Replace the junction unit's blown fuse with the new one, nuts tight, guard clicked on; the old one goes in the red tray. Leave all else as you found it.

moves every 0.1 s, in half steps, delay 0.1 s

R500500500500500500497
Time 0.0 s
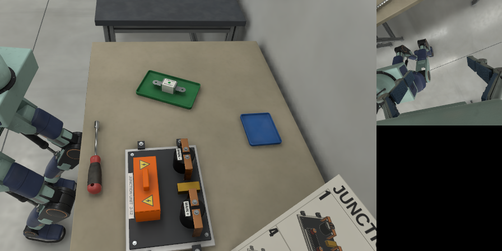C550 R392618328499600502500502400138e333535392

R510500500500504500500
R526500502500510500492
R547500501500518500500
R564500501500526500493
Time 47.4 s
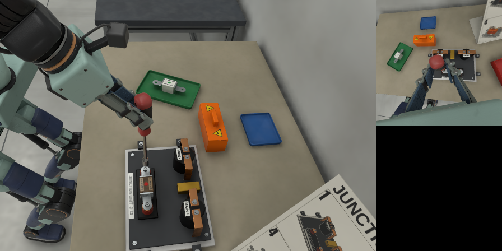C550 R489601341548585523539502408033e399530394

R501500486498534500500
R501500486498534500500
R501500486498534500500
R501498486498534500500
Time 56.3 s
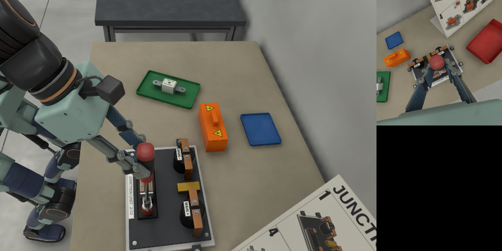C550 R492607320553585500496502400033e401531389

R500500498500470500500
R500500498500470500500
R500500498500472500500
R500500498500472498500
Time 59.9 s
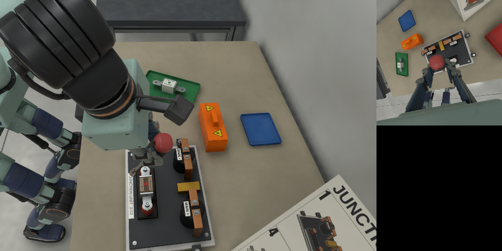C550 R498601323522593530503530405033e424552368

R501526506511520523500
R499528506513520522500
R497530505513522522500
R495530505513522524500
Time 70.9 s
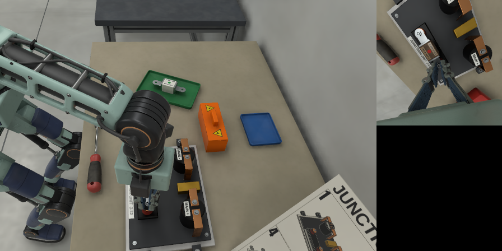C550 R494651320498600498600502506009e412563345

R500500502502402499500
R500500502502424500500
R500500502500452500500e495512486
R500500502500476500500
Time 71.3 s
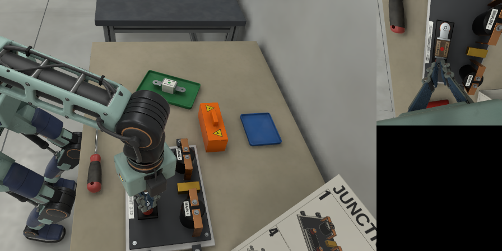C550 R494651320499600498582502557009e411565342

hold
hold
R500500502500500500514
R500500502500500500507
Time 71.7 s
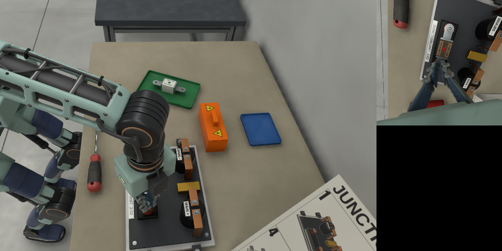C550 R494651320499600498579502562010e410566341

hold
hold
R500498500
R500486500
R500476500500504500500
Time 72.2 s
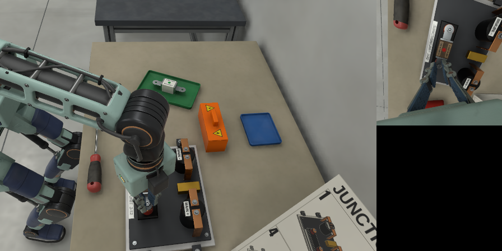C550 R494650320499600498578502562017e410566341

R500482500500516500500
R500496500500534500500
R500500500500564500500
R498500500500592500500
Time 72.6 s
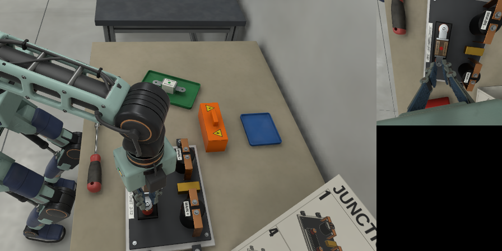C550 R494647320499600498589502546017e411564343

R500500500500604500500
R500500500502606500500e508490516
R500498498500604500500
R500500498500606500500
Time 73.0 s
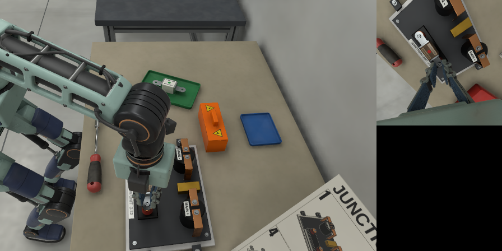C550 R494647320498600500596502471017e412561347

R500500502500608500500
R500500502500606500500
R500500500500606500500e510490517
R500500500502606500500
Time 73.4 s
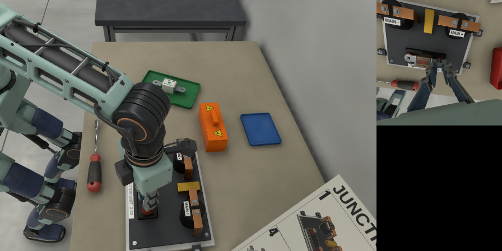C550 R495647321498600501546502411017e414557352

R500500498500606500500
R500500500500606502500
R500500502500604500500
R500500500500606500500e509494514
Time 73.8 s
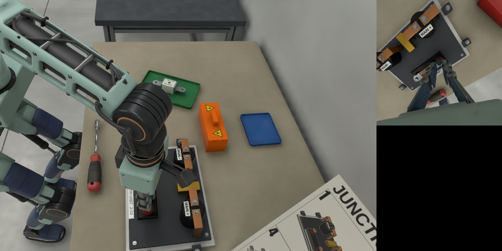C550 R495647320500600503458502409017e418555357

R500500500500604500500
R500500498500604500500
R500500500500604500500
R500500500500604500500
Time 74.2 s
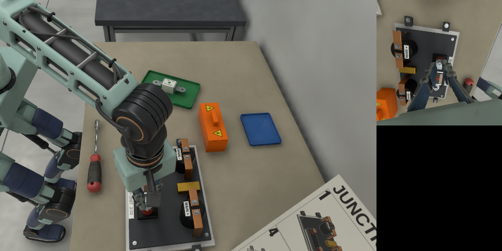C550 R495647320502600502406502466017e420554361

R500500500500608500500
R500500500500604500500
R500500500500606500500
R500500500500604500500e509498512
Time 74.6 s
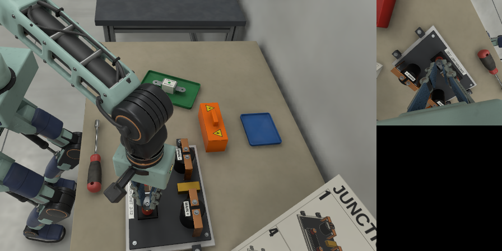C550 R495647320503600501406502535017e423553365

R500498500500606500500
R500500500500606500500
R501500502500604500500
R500500502500606500500
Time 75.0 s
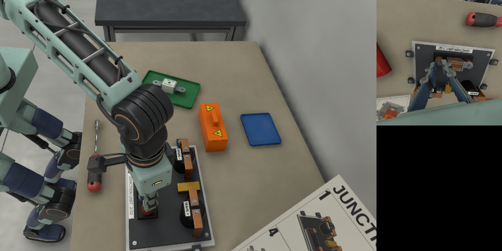C550 R495647320502600499460502592017e425553368

R498500500500606500500
R500500500500600500500
R500500500500578500500
R500500500500552500500
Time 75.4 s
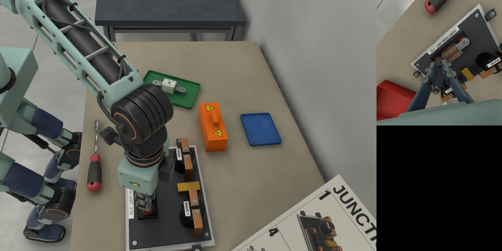C550 R494647320501600498535502594017e428553373

R498502500500542502500
R498502500501538502500e530514532
R500502500502538500500e553526562
R501502502500538500500e565538575
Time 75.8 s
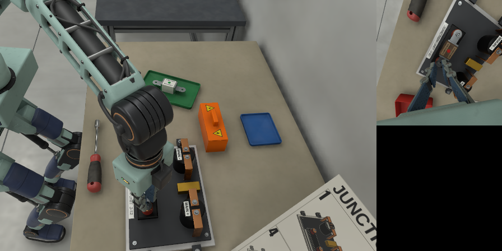C550 R494648320499600499563501578017e432554377

R500500500498536500500e563550570
R500504498498526500500e548546548
R502512499
R499516496
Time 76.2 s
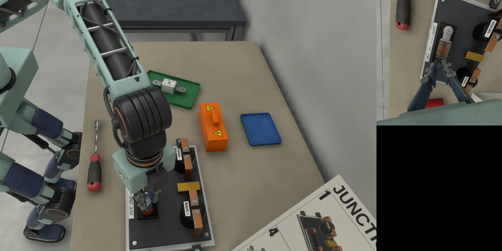C550 R494648320500600498579501562016e444563391

R499516498
R499508498
hold
hold
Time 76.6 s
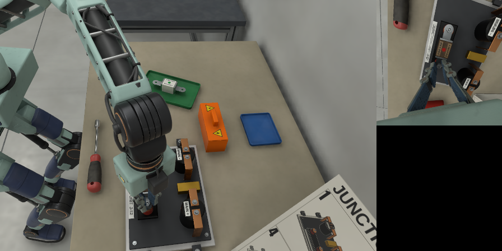C550 R494650320499600498579502562017e445565391

R500500500
hold
hold
R502502499500500500484
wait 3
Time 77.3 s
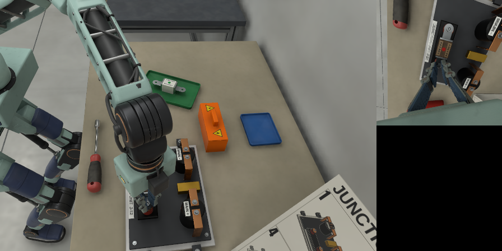C550 R494651320499600498579502562010e445565391

hold
R500498502500488500500
R500498502500472500500
R500498502500444500500
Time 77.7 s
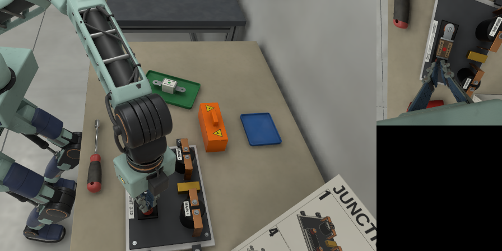C550 R494651320499600498574502567009e445564391

R500498502500416500500
R500498502500400500500
R500498502500394500500
R500498502502392500500
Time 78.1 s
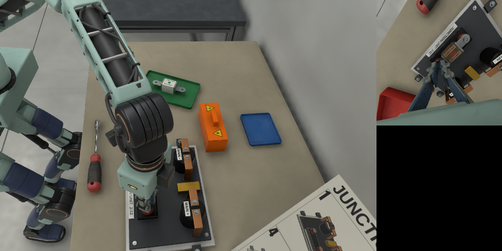C550 R494651320500600497530502595009e443562389

R500498502502394499500
R500498502502394499500
R500498502500394500500
R500498500500394500500e489492487
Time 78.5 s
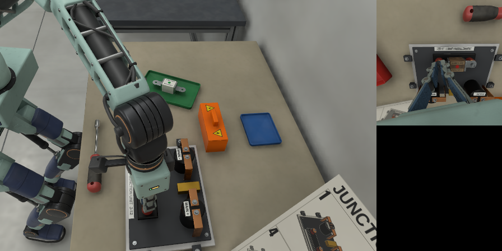C550 R495651320502600499452502588009e439559385

R500498500502396500500
R500498500502392500500
R500498500500394498500
R500498500500394498500
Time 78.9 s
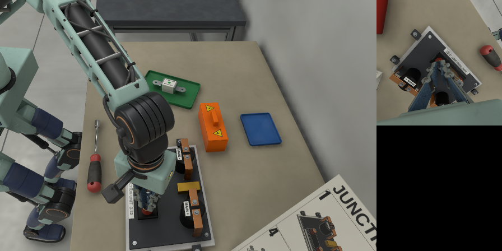C550 R495651320502600501404502527009e436557381

R500498500500396500500
R500498500500396500500
R500498500500394500500
R500498500500396500500
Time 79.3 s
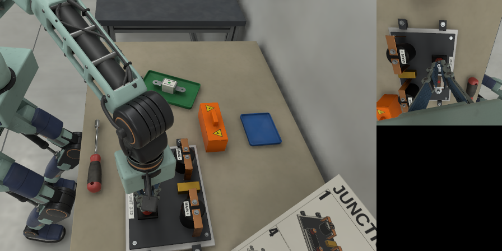C550 R495651320501600502419502441009e432555376

R500498500500394500500
R502498500502394500500
R502498500502396500500
R502498500500394498500
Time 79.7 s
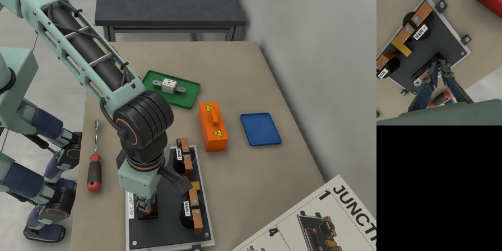C550 R495651320499600502477502403009e429554373

R501498502500394498500
R501498502500396498500
R501498502500394498500
R501498502500396500500
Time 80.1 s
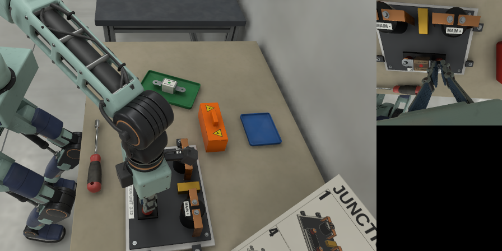C550 R494651320498600501562502421009e425554367

R501498502500394500500
R500498502502396499500
R500498502502396499500
R500498502500396500500
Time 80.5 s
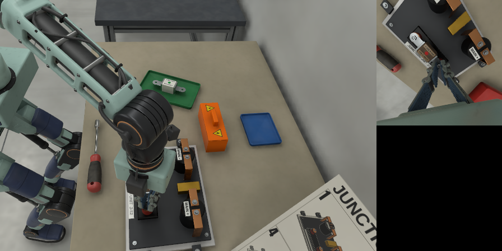C550 R494651320498600499598502480009e423554364

R500498502500396500500
R500498502500416500500
R500498502502444500500
R500498502502468500500
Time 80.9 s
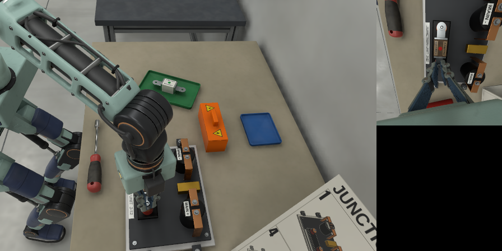C550 R494651320499600497584502555009e420555359

hold
hold
R500498502500502498514
R500498502500500500507
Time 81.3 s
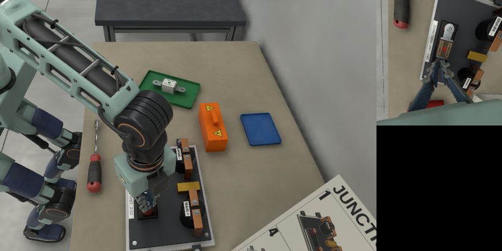C550 R494651320499600498578502562009e420555359

R500498502500500500500
hold
hold
R500492498
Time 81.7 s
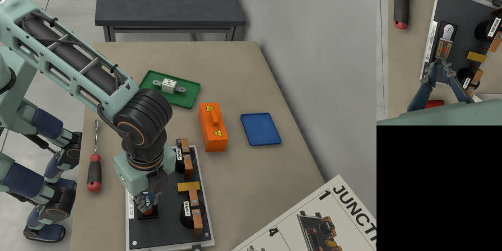C550 R494650320499600498578502562017e420555359

R502480499
R502480500500512500500
R500492500500528500500
R500500500500554500500
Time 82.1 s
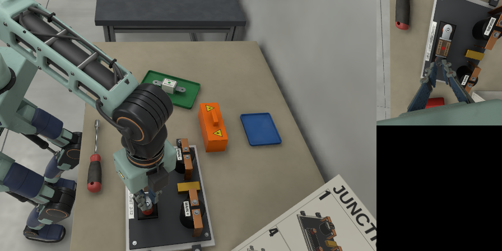C550 R494647320499600498582502557017e420554360

R499502498500584500500
R500500500500602500500
R500500500502604500500
R500500500502606500500
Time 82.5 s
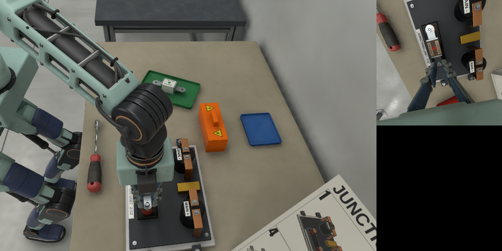C550 R494647320498600499600502497017e422553364

R498500500500608502500
R500500500500606502500
R500500500500604500500
R500500500500604500500
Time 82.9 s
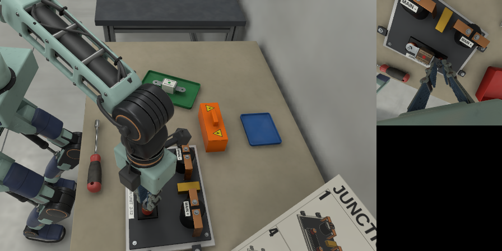C550 R495647320498600501573502432017e425553367

R500498500500606500500
R500500500500608500500
R500500500500606502500
R500500500500604502500
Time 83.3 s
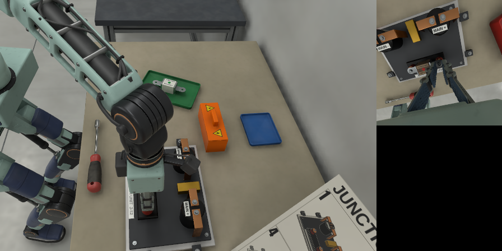C550 R495647320499600502492502400017e428553372

R500500500500604500500
R500500500500606500500
R500500500500606500500
R502502500500604500500
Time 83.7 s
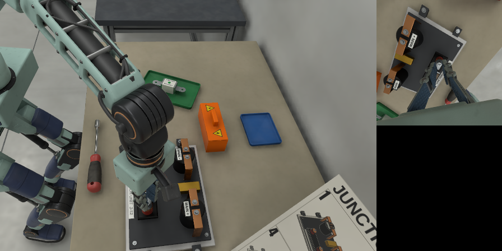C550 R495647320501600502430502429017e430554375

R500502500500606500500
R500500500500606500500e519508523
R498498501500604500500
R500500502500606500500
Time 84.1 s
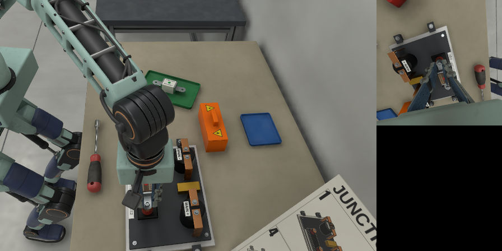C550 R495647320502600501400502500017e434555379

R500502500500606500500
R500502498500606500500
R500500500500606500500
R500498500500604500500
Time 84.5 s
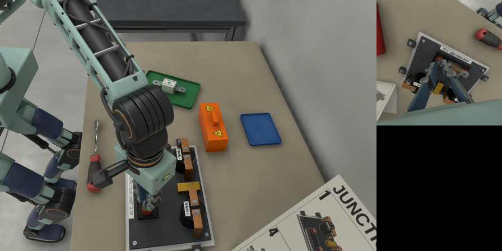C550 R495647320503600500431502572017e437557383

R500500500500606500500
R500500500500606500500
R500500500500606500500
R500500500500606500500
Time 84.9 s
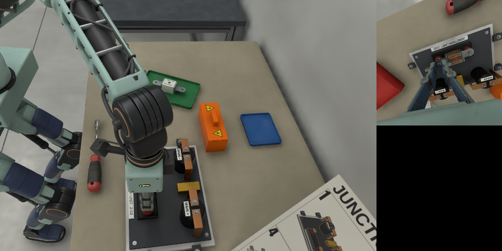C550 R494647320502600498503502600017e440559387

R500500500500604500500
R500502500502584500500
R500502500502558500500e516518510
R500506500500530500500
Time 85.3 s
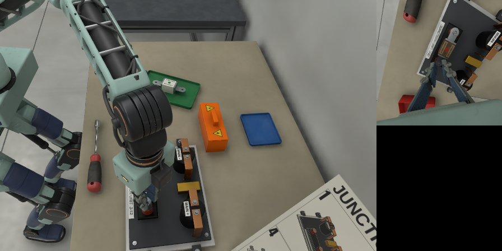C550 R494647320500600498573501568017e444563390

R501516502
R500516500
R500512498
R498508500
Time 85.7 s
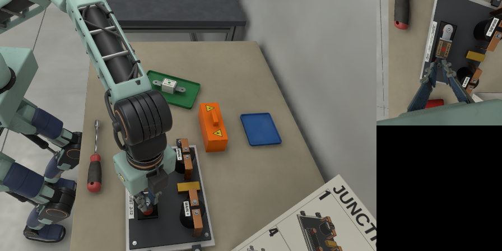C550 R494650320500600498579501562017e445565391

hold
R500500500
hold
R500500500500500502484
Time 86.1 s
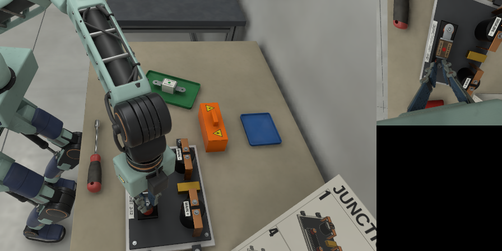C550 R494651320500600498578501562017e445565391

hold
R500500500500500500500
hold
hold
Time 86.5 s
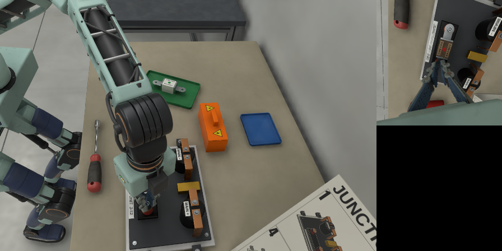C550 R494651320499600498578502562010e446565391

R502498500500490500500
R500498500500474500500
R500498502500444500500
R500496500500414498500
